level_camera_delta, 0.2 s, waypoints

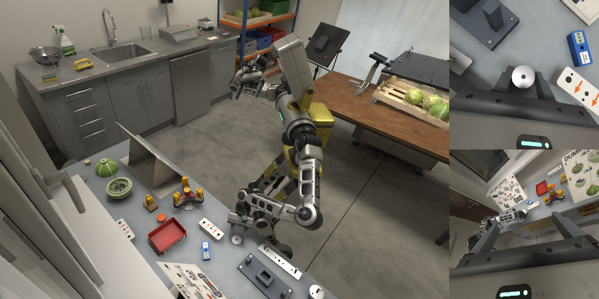R 126 557 1047, -34 50 -80, -70 43 57, 110. L 96 1022 572, -16 82 -56, -96 0 28, 45. Base. Camera 1041, 3 65 76, 100 -4 0

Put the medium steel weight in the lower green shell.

R499500499 L500502500500500500490 B500500500
